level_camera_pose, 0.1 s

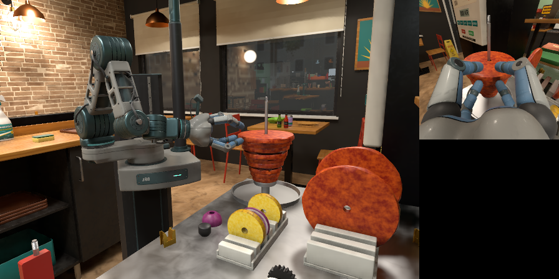R 82 146 895, 95 12 29, 13 70 -70, 45, tips 0 -30 157, 30 0 158, 0 35 158, -33 0 157. Base. Camera 382, 0 19 98, 100 3 0
R520537474595512529513570430045t500500500i500500500m500500500r500500500 B500500500

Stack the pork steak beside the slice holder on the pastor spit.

R516538468594519530510567426041m500496499r503500500
